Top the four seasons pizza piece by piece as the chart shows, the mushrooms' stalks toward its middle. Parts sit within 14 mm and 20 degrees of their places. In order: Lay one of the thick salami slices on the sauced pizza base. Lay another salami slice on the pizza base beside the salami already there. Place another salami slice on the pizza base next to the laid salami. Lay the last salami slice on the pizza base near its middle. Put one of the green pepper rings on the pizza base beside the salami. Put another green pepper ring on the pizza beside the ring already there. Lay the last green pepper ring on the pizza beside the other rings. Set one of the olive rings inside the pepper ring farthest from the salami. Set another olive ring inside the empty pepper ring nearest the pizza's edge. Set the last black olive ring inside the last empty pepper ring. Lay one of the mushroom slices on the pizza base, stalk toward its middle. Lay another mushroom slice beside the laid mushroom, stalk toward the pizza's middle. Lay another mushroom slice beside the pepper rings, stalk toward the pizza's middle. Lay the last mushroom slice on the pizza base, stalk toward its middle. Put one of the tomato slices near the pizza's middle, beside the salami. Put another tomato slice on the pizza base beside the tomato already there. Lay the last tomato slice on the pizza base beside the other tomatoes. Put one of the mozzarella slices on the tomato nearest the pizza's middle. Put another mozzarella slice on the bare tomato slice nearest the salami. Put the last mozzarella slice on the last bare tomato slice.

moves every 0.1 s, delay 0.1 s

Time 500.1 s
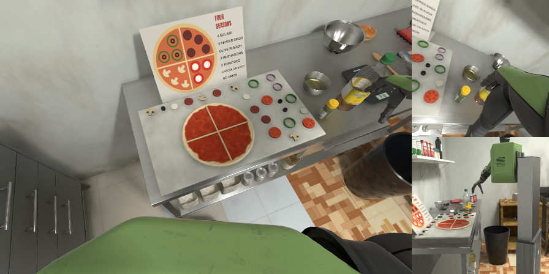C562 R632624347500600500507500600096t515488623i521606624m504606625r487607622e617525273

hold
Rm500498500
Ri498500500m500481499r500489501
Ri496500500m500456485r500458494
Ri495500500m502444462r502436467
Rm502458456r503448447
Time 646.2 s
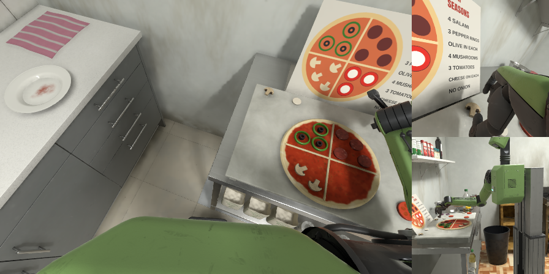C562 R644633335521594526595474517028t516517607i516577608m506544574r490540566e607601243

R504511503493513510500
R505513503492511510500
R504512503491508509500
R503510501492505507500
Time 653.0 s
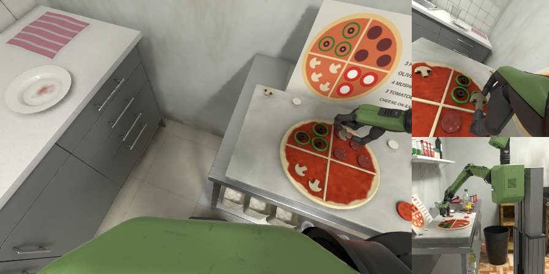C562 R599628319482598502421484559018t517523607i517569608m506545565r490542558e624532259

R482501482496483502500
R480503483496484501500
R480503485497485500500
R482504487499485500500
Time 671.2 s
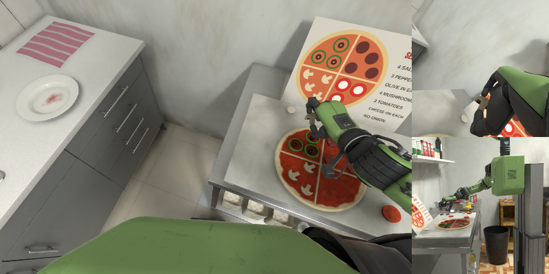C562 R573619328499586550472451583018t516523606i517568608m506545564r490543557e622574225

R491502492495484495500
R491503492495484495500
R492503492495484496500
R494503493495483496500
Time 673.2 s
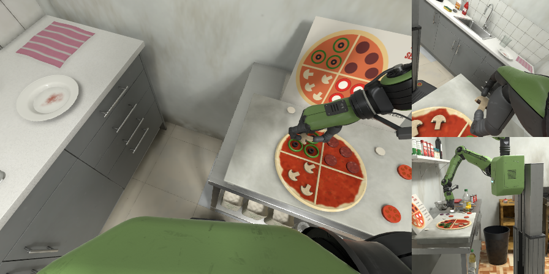C562 R566618311495600492400496509018t516523606i517568608m506545564r490543557e609512277

R502492498491488497500
R502495499495493498500
Rt500502500
hold
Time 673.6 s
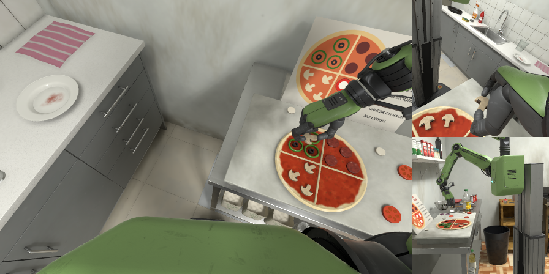C562 R567615310501598481400500494018t516523606i517568608m506545564r490543557e601508286

hold
hold
R499504500
R499510500e500510500
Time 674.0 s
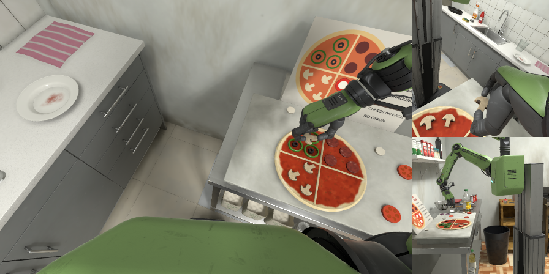C562 R567615310501598482400500495018t516523607i517568608m506545564r490543557e600508286

R500516500e500517499
R500521500e500521500
R500526500e500523501
R499526500e500524501
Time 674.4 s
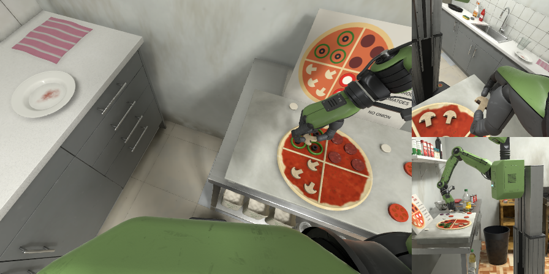C562 R567616310501598482400500495018t516523607i517568608m506545564r490543557e600507287

R499523501e500522500
R499521501e500521500
R499522501e500521500
R499523501e500522500
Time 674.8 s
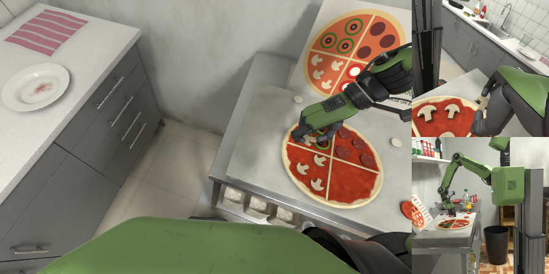C562 R567617310501598482400500495018t516523607i517568608m506545564r490543557e601509287

R499523501e500522500
R499522501e501522500
R499522501e501522500
R499522501e501522500
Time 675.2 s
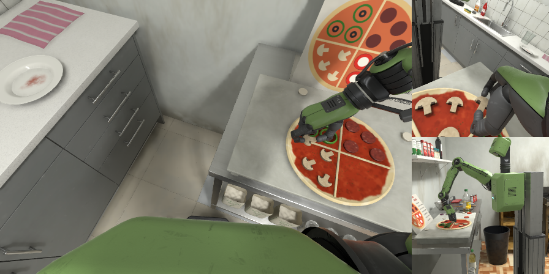C562 R567617310501598482400500495018t516523607i517568608m506545564r490543557e601508287

R499521501e500521499
R499516501e500519498
R499509500e500512498
hold
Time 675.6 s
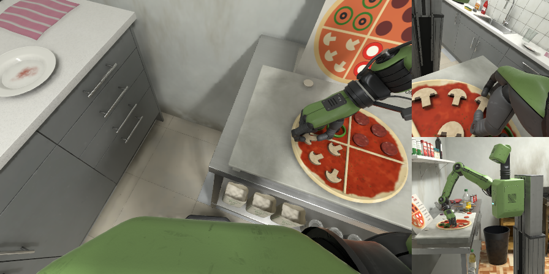C562 R567615310501598482400500495018t516523607i517568608m506545564r490543557e600508286

hold
hold
hold
R501501499499500501500
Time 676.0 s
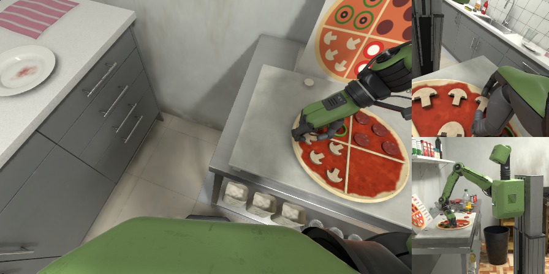C562 R567615310501598482400500495018t516523607i517568608m506545564r490543557e600508286

R501501498
R500501497499499501500
R500501497499499501500t501503498
R500501498
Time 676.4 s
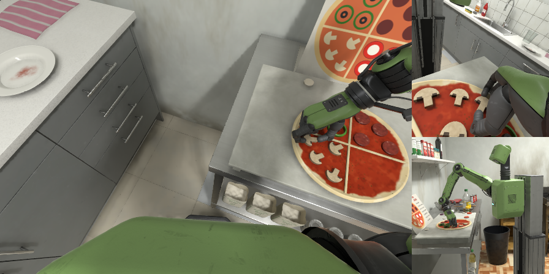C562 R567616309499598480400498494018t516523607i517568608m506545564r490543557e601509286

hold
hold
Rt499502499i500497499
Rt500501500i500499500
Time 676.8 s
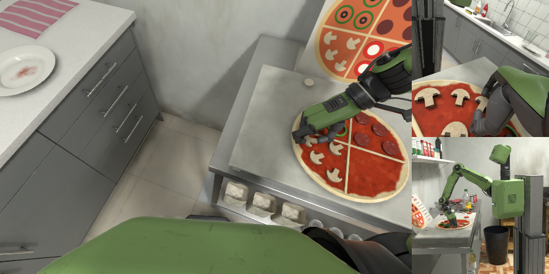C562 R567616309499598480400498494018t517523607i517568608m506545564r490543557e601509286

Rt500499500i500501500
Rt500497500i500502500
Rt500496501i500503500
Rt500498500i500504500m500499503r500499503
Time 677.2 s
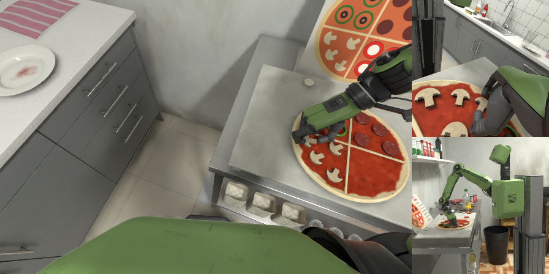C562 R567616309499598480400498494021t517522607i517569608m506545564r490543557e601509286

Rm500499506r500499505
Rt499501499m500499507r500499505
Rm500500506r500499505
Rm500500504r500499504
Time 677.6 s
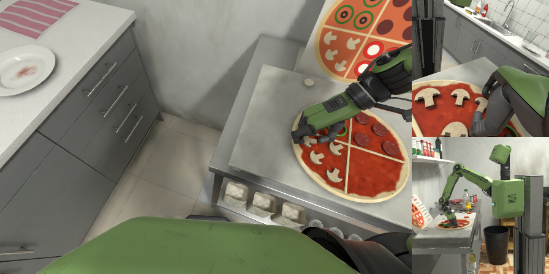C562 R567616309499598480400498494023t516521607i517573608m506544572r490541563e601509286

Rr500499503
hold
Rm500500501
Rr500500501
R500497500
R500492500e500492500
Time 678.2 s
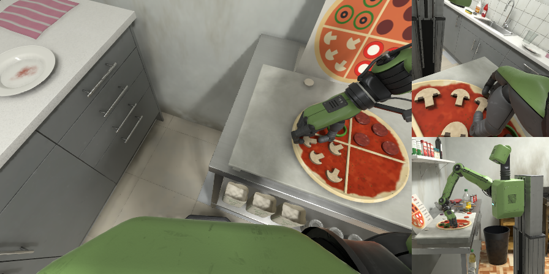C562 R567616309499598480400498494022t516521607i517573608m506544574r490540566e601509286

R500486500e500487500
R500481499e500482500
R500477499e500478500
R500473499e500476499
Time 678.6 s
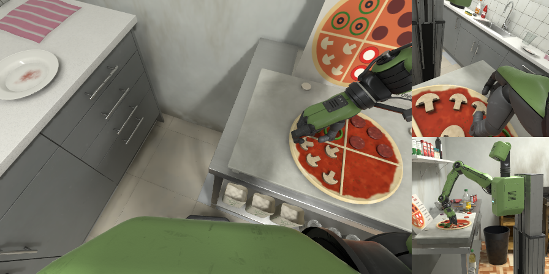C562 R567616309499598480400498494022t516521607i517573608m506544574r490540566e601509286

R500472500e500476498
R500476500e500477499
R500477499e500478500
R501478499e500479500
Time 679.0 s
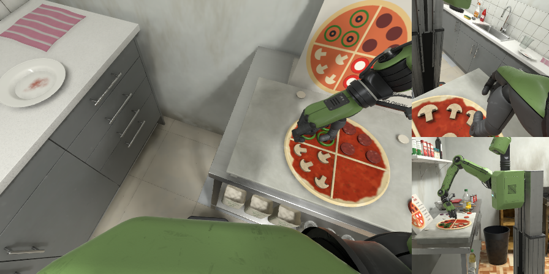C562 R567614309499598480400497494022t516521607i517573608m506544574r490540566e601509286

R501476499e500478500
R501477499e500478500
R500477499e500478500
R500478499e500479500
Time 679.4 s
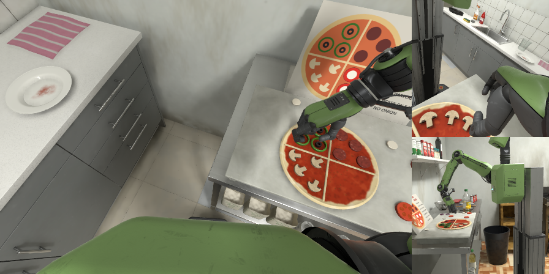C562 R567614309498598479400497494022t516521607i517573608m506544574r490540566e601508286

R500478499e500479500
R501478499e500479500
R501477499e500478500
R501477499e500478500
